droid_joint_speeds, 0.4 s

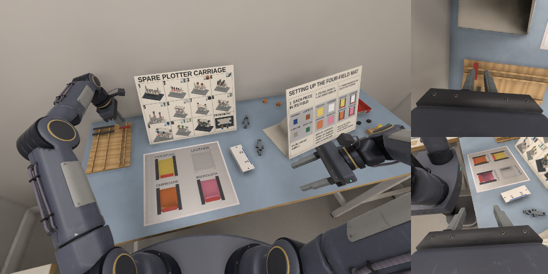R joints 14 7 -30 110 22 85 39, 295 -305 170, -1 73 -68, 100 0 -1, 65. L joints 19 60 14 36 -19 78 -90, 665 354 64, 10 -20 -98, -98 -20 -6, 20. Torso joints 515. Base. Head -3 50. Camera 50 -4 665, 64 -3 -77, -5 -100 0

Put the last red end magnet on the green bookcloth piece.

[0.00, 0.00, 0.00, 0.00, 0.00, 0.00, 0.00, 0.41, 0.00, 0.13, 0.01, -0.16, 0.00, 0.04, -0.09, 0.82, 0.000, 0.000, 0.000, 0.000, 0.00, 0.00]
